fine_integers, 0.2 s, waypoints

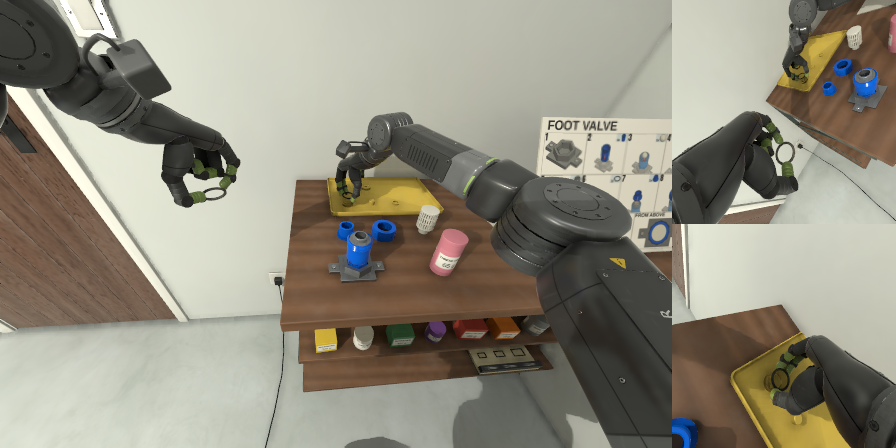R 771 -128 878, 0 0 -100, 91 42 0, 30, tips 15 23 124, 24 67 125, 6 68 125, -10 42 58, -22 41 52. L 548 131 1013, -1 0 -100, -87 50 1, 18, tips 17 -24 106, 17 -69 108, 6 -44 67, -10 -42 59, -22 -40 54. Base. Head -8 22. Camera 227 -12 1199, 78 -12 -61, -13 -99 4
77108,-12801,87761,16864,26460,-4,2964,1459,2266,12397,2368,6694,12535,597,6767,12504,-985,4199,5766,-2184,4142,5200,54806,13104,101346,15752,-27149,-100,1779,1691,-2369,10648,1738,-6922,10793,628,-4374,6688,-989,-4184,5942,-2154,-4025,5373,0,0,0,-1321,3862

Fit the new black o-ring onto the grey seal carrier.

76860,-12816,88430,16767,26539,-16,1574,1547,2979,12291,2315,6291,12449,596,6553,12451,-988,4203,5758,-2144,4047,5327,54813,13158,101350,15753,-27153,-97,1380,1666,-2562,10545,1800,-6510,10640,626,-4373,6731,-993,-4194,5931,-2134,-4027,5363,0,0,0,-1321,3862
